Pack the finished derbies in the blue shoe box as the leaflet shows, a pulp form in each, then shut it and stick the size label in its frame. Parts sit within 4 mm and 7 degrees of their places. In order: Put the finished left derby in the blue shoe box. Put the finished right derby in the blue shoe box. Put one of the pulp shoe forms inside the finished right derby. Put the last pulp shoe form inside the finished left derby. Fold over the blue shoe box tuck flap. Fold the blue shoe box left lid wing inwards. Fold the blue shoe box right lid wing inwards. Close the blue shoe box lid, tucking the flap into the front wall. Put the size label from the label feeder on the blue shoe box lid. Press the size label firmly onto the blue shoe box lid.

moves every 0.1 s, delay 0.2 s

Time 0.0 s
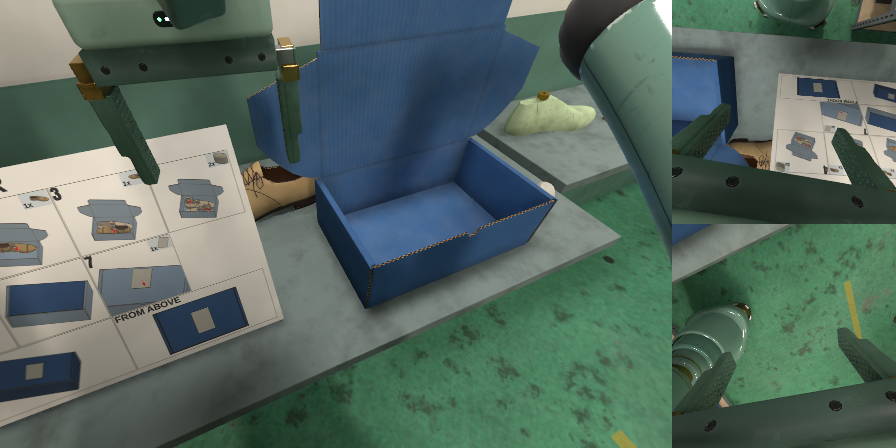C546 R626553302501600500597499526110e555515317 L473540306498600497403497476110e413490267 E485546

hold
R500500499 L500500499 E510498
E534493
E567487
E599480
E621476
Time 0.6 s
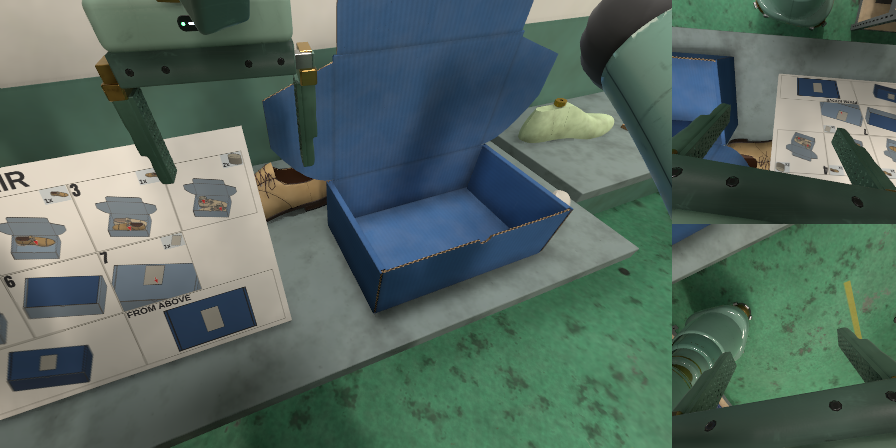C546 R631554292501600500598499519110e561516313 L479541307498600497401497483110e416491273 E490545

E627475
R500499500 E615477
E588483
hold
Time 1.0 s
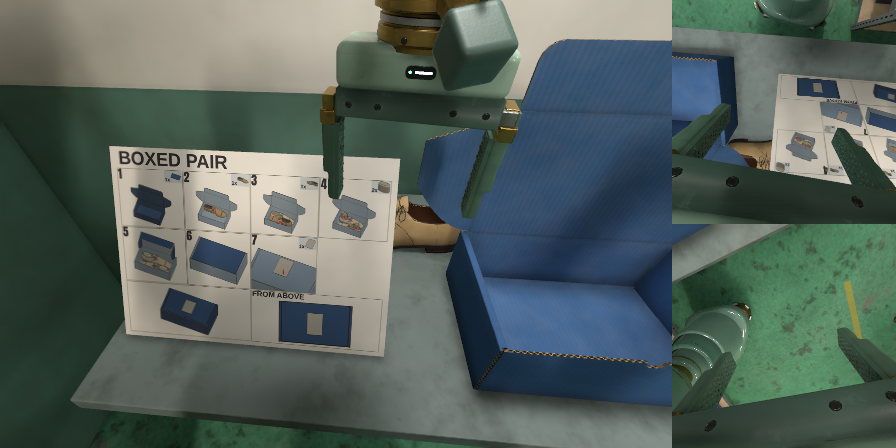C540 R645556222501600499595499470110e593518273 L518543307497600499405497532110e447493306 E518540

hold
hold
hold
hold
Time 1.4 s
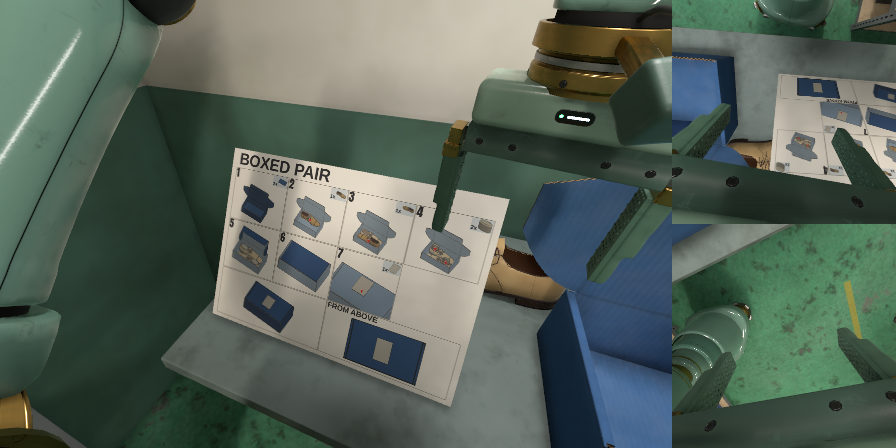C537 R639557188500600499586499449110e601519249 L535544300497600500415497553110e466494315 E531537

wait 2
L500499500
R499497499 L500496499
R499492499e499494498 L499492499e499492497
R499488499e498490497 L499487499e498487496
R499484499e497487497 L499483499e498483495
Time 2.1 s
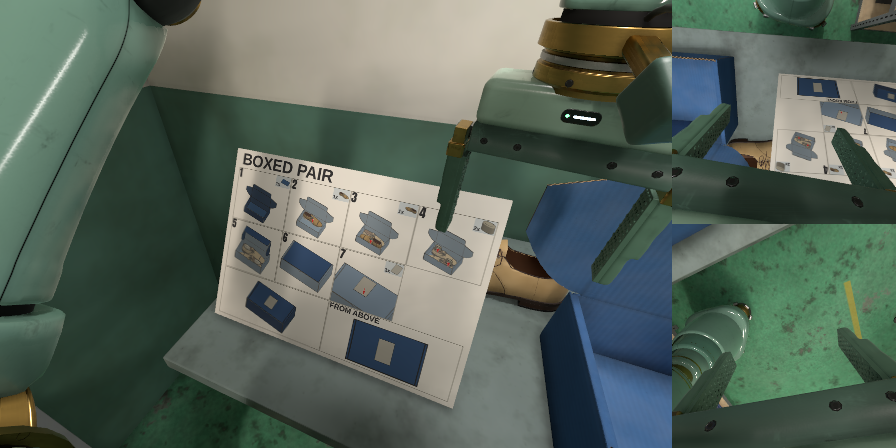C537 R639556187500600499586499448110e601518248 L536543299497600500415497553110e466493315 E531537

R499481499e496484496 L499481499e498481495
R500477499e496480495 L499477499e498478494
R500474499e495476495 L499474499e498476492
R499472499e495476495 L499472499e499477492
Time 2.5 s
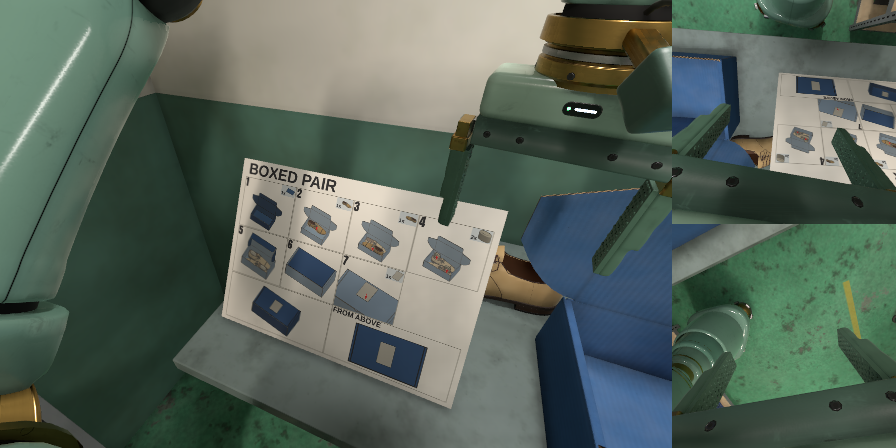C537 R640556189500600499586499448110e601519250 L537543302497600500415497553110e467493316 E531537

R499474500501500499500e495477496 L500474500501500499500e499477493
R500477500e496479496 L500477500e499478494
R500479500500500500500e496480496 L500479500500500500500e500480495
R500480500e497481497 L500480500e500479495
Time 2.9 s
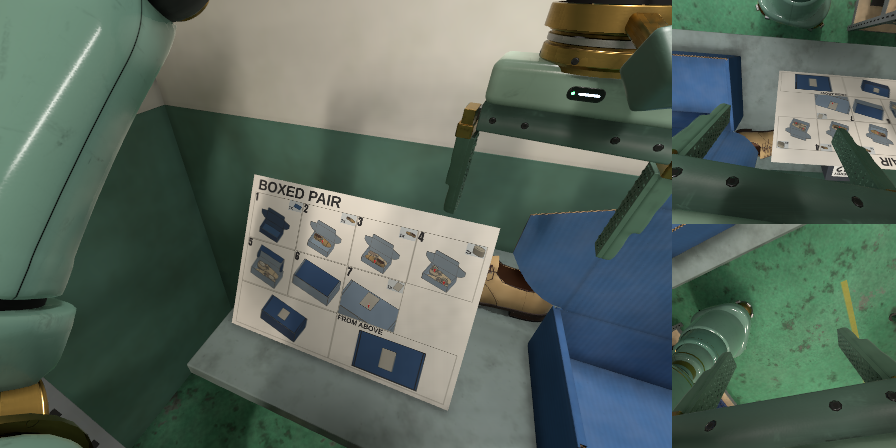C537 R642555192501600500586499448110e601519251 L539541304497600500415498553110e468493316 E531537

R499479500e497481497 L499480500e499478495
R499478500e497480497 L499478500e499478495
R499477500e497479497 L500476499e500480496
R500478500e497480497 L500478499e500480496
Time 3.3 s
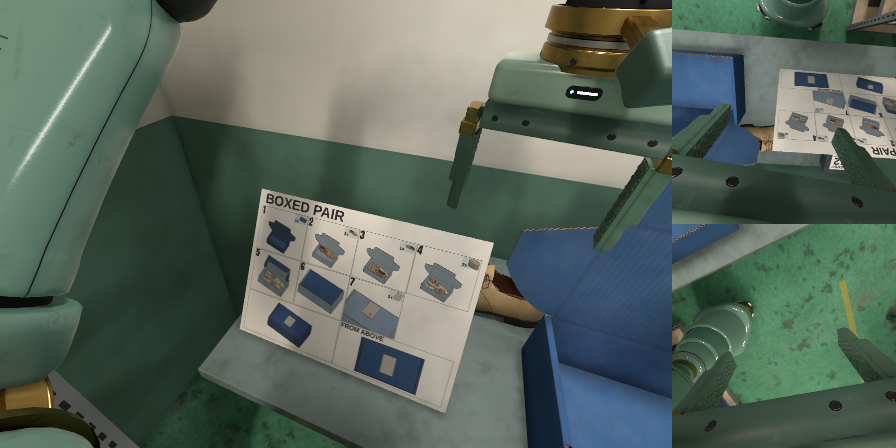C537 R644555195501600499586499448110e601520252 L540542307497600500415497553110e470493316 E531537

R500479499e498480497 L500480500e500479496
R500479499e498479497 L500479500e499479496
R500479500e498480497 L499478500e500479496
R500478500e498480498 L499478500e500481497
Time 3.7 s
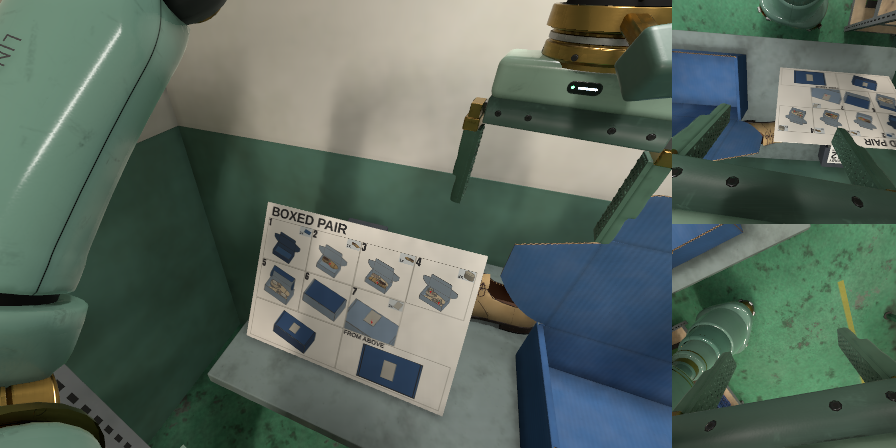C537 R645555197501600499586499448110e601519253 L542542309497600500415498553110e471492316 E531537

R499478500e498480498 L500479500e500481498
R499478500e498479498 L500478500e500480497
R500479500e498480498 L500479500e500479497
R500479500e499480498 L499479500e500479497
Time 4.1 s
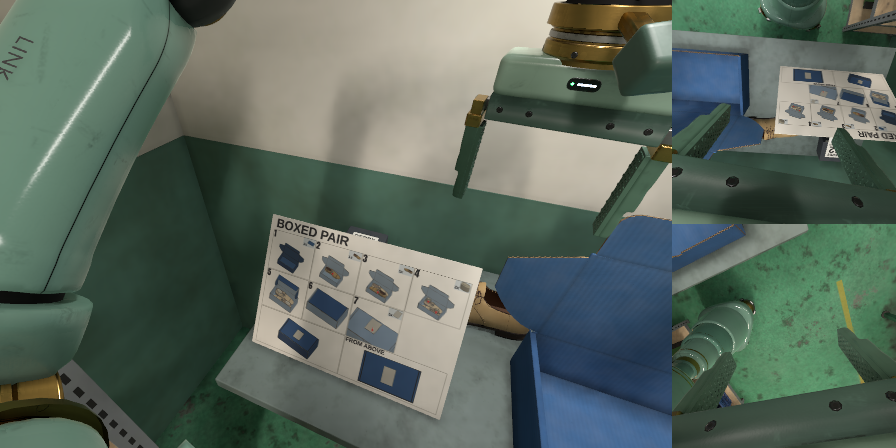C537 R646555199501600499586499448110e601521254 L543542311497600500415498553110e472494317 E531537

R500479500e499480498 L499479500e500480498
R500479500e499480498 L500479500e500480498
R500479500e499481498 L500480500e501479497
R499480499e499481499 L500481500e500480497
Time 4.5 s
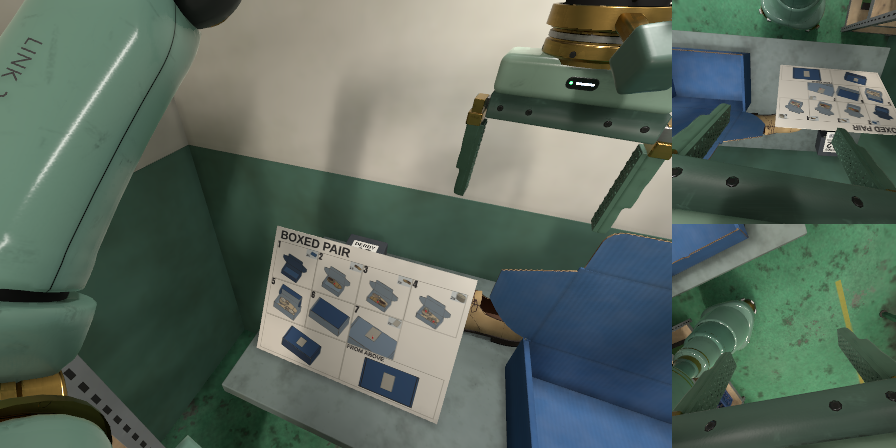C537 R647555200501600500586499448110e601520254 L544542313497600500415498553110e473493317 E531537

R499480499e499481499 L500480499e501481498
R500480500e499481499 L500480499e501480499
R500479500e499480499 L499479500e500479499
R500479500e499480499 L499478500e500479498
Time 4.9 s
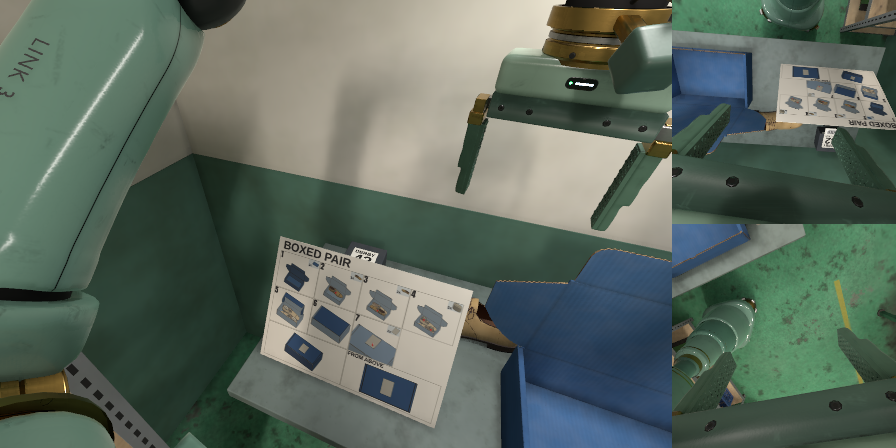C537 R648555202501600499586499449110e601522255 L545542314497600500415498553110e474494318 E531537

R499480500e499482499 L499480500e501481499
R499483500e500484500 L500483500e501482500
R500488500e500487500 L500488500e501484501
R500492500 L500492500
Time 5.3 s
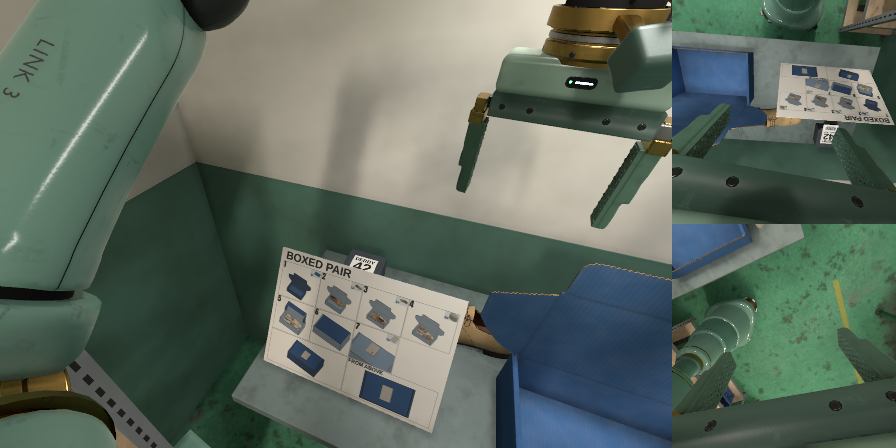C537 R648555203501600499586499449110e601523255 L545542315497600500415497553110e474494318 E531537

Re500497500 Le501496500
hold
hold
hold
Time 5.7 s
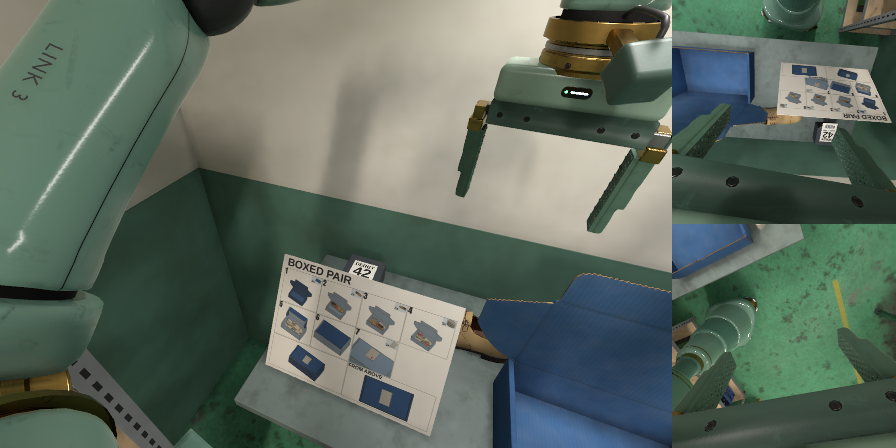C537 R649557203501600499586499449110e601524256 L545544315497600500415498553110e474495318 E531537

E494501
E473507
E441516
E407526
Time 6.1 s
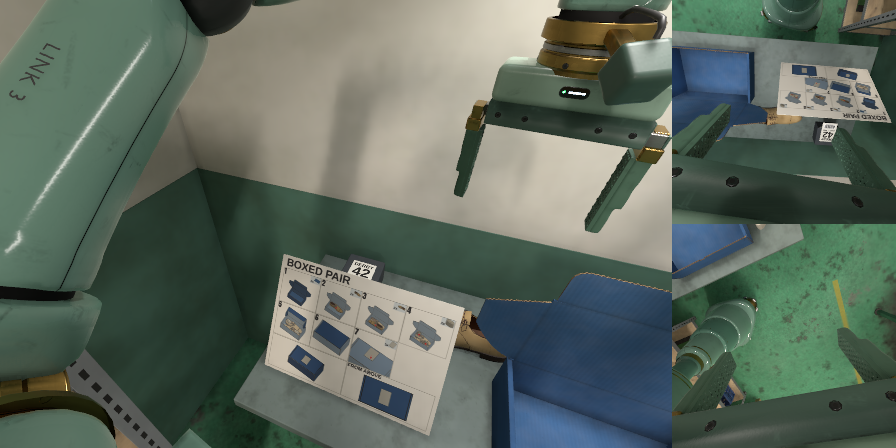C537 R649557205501600500586499450110e601524257 L544544316497600500415498552110e473495318 E531537

E380534
E366538
E369537
E388531
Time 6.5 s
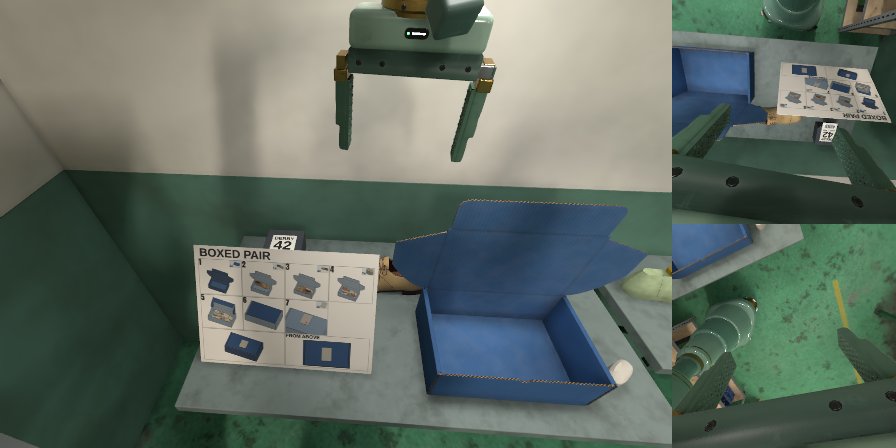C544 R647555264501600500599499486110e582522295 L508542328497600499401498516110e441493303 E509544

E420522
hold
hold
hold
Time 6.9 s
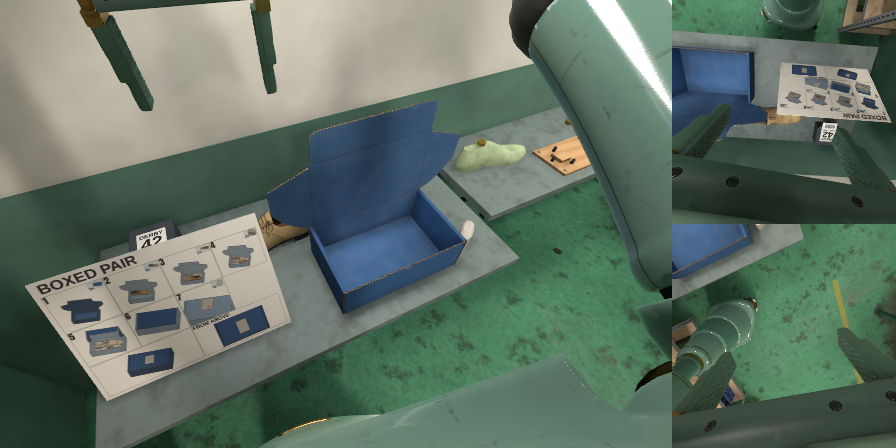C551 R616552328501600500595499531110e545519326 L463539323498600498404498471110e415490271 E482551

hold
hold
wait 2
L496509498
L492519496501500501500
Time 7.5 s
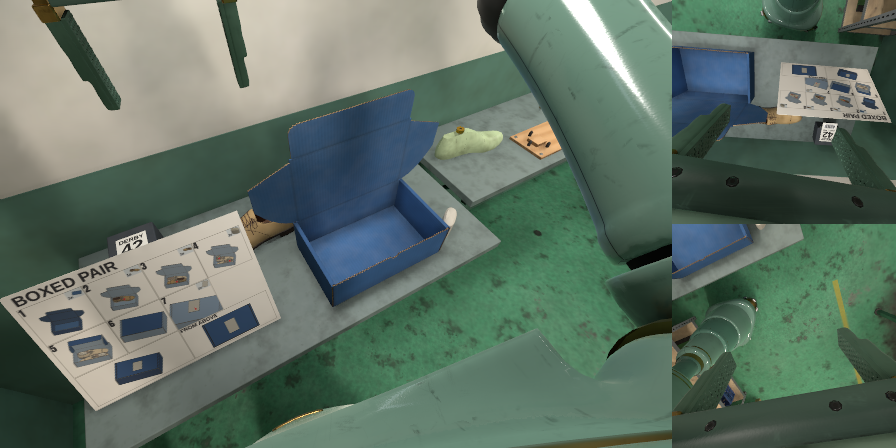C552 R612552333501600500594499535110e541519328 L460539322498600498406498467110e413490268 E480552

L487530494503501502500
L484537493504501502500
L484541492504501502500
L484541492504501502500
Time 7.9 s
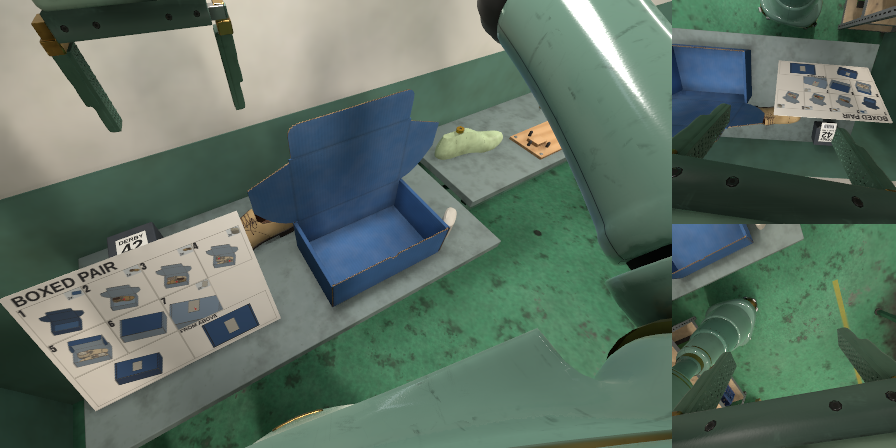C552 R612552333501600500594499535110e541519328 L457546321497600500405497468110e408493268 E480552

L484541493504501503500
L484541493503501503500
L484541493503501502500
L484541492504501502500
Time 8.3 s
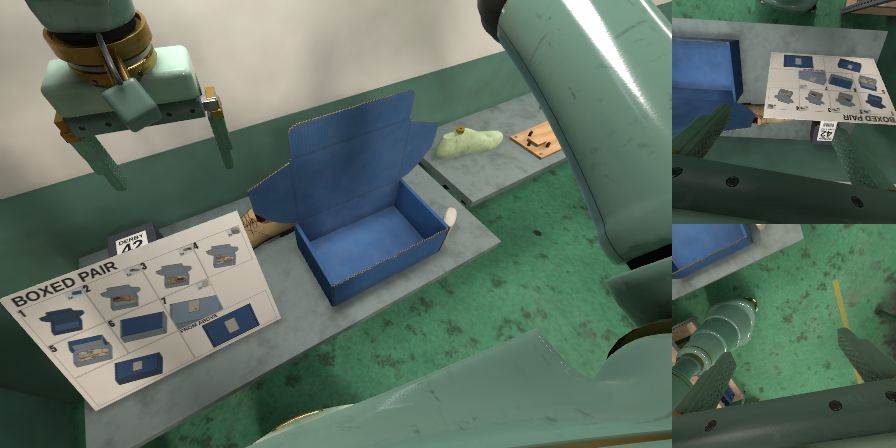C552 R612552333501600500594499535110e541519328 L450564318493600506405495469110e399501267 E480552

L484541492504501502500
L484540492504501503500
L484540493504501503500
L484541493504501502500
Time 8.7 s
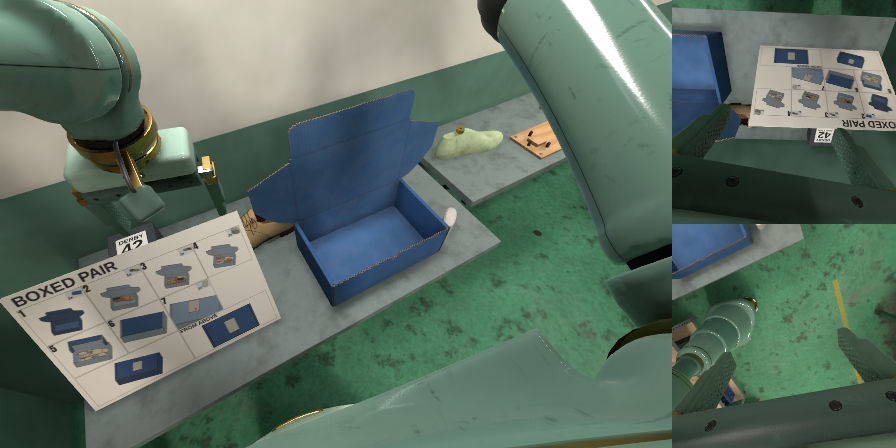C552 R612552333501600500594499535110e541519328 L443582315490599511405494470110e392510267 E480552

L484541493504500502500
L483541492504500503500
L484541492504501503500e488531496
L484541493504501502500
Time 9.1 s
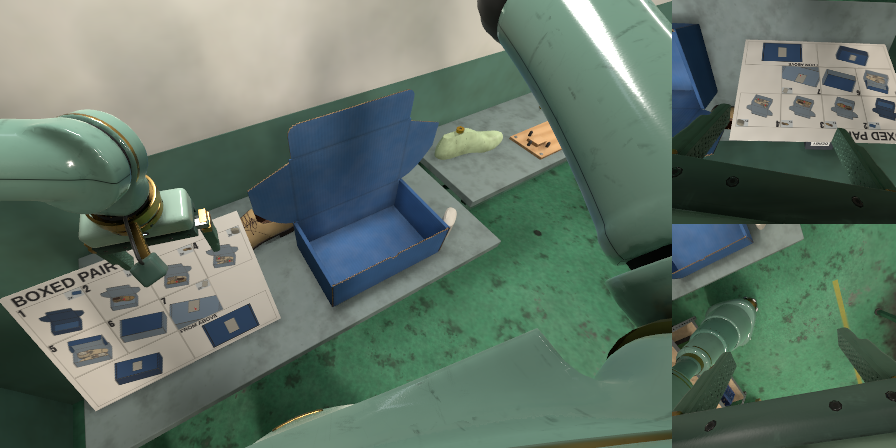C552 R612552333501600500594499535110e541519328 L436600312487598517405492470110e387520266 E480552

L484541493504501502500
L483541492504501503500
L485537493504501503500
L487532494504501502500
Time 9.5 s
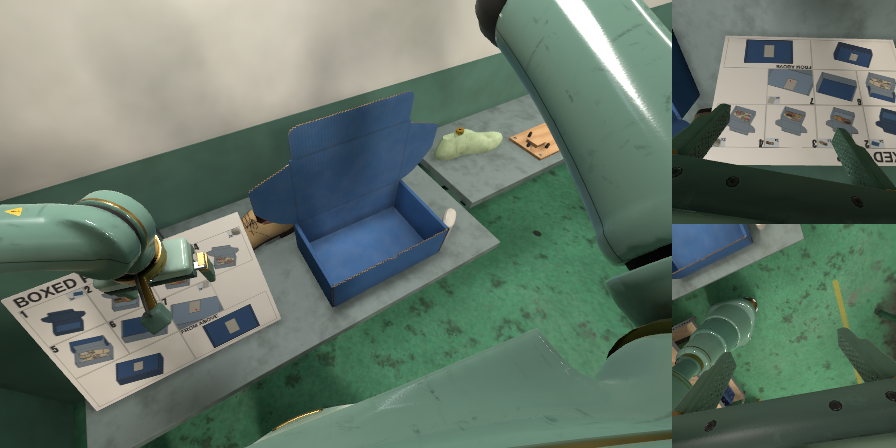C552 R612553333501600500594499535110e541520329 L429618309483596522405490471110e382534264 E480552

L490524496
L493516497502500501500
L497508498
L499502499
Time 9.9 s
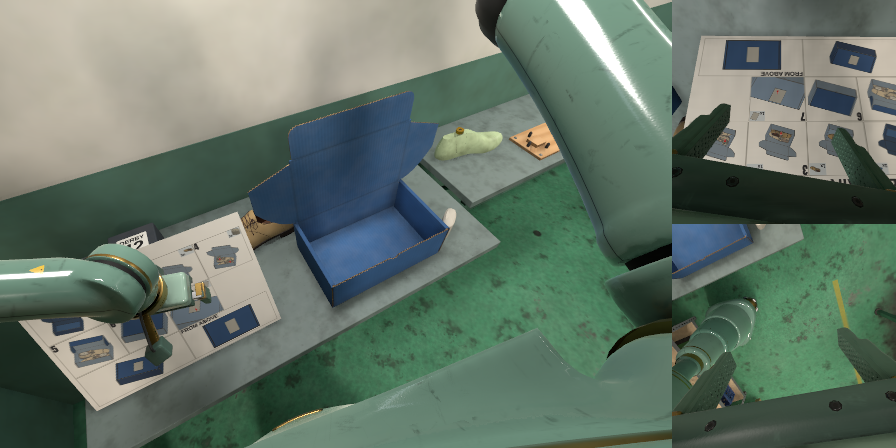C552 R612553333501600500594499535110e541520329 L424632307481594527405489472110e380544261 E480552

hold
hold
hold
L493501500
L484502501
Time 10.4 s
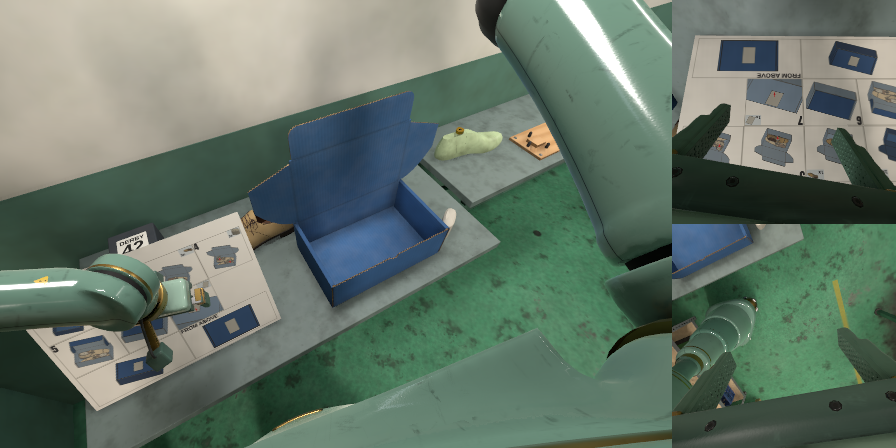C552 R612553333501600500594499535110e541520329 L423635306480594528405488472110e380545260 E480552

L475504501
L470505501
L467506500
L467505500e486505477
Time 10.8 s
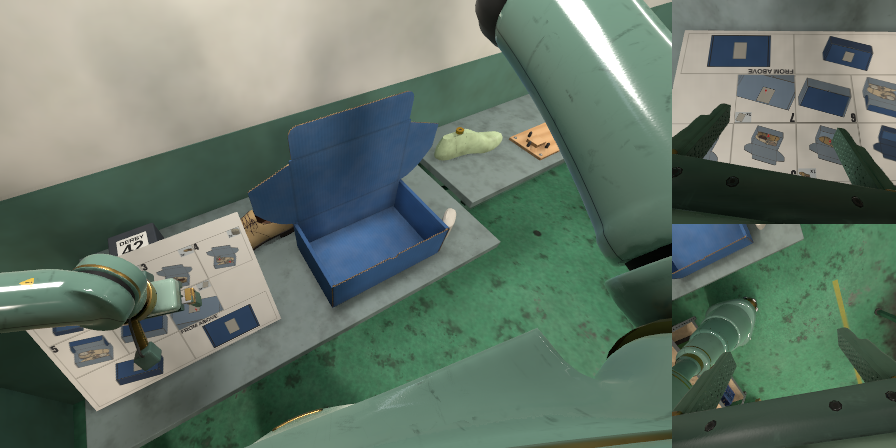C552 R612553333501600500594499535110e541520329 L417635307480594528405488472110e377545257 E480552

L470504500
L474504500
L480501501501500500500
L486502500
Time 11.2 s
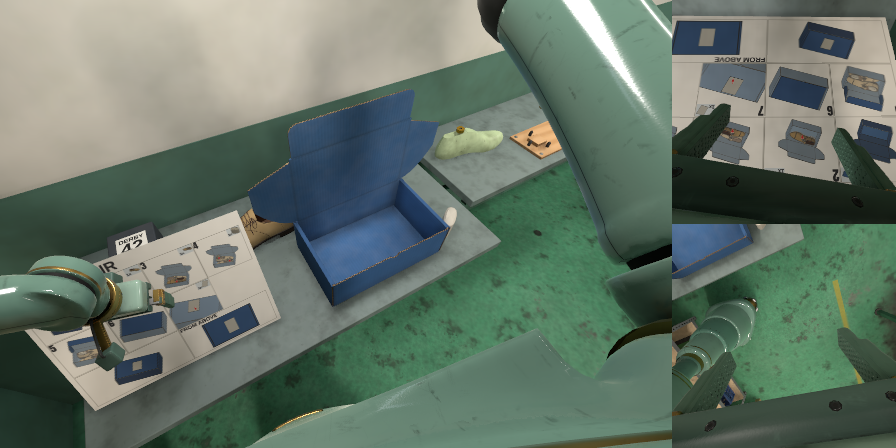C552 R612552333501600500594499535110e541519328 L403637307480594527405488472110e372545248 E480552

hold
L498500500
hold
hold
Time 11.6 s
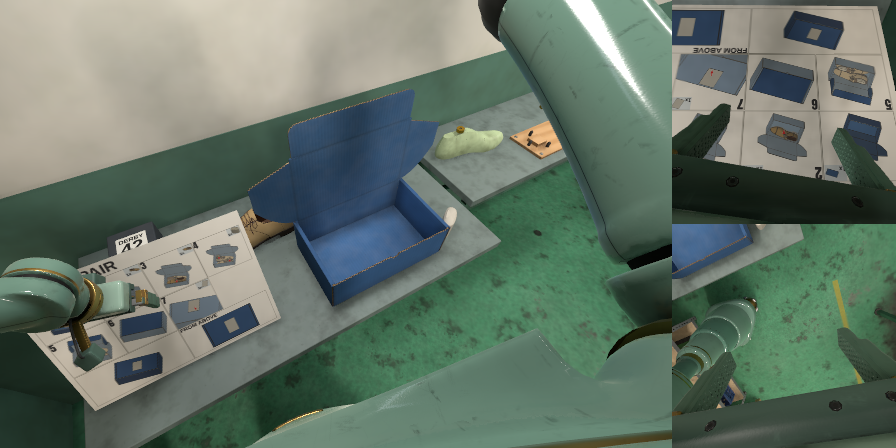C552 R612552333501600500594499535110e541519328 L397638307480594528405489472110e370546245 E480552

R499500502500496500500 L500490499
R498501506500492501500 L501479497
R496501510500488501500 L501467496
R495501512500486502500 L502461496
R495502513501485502500 L501459496
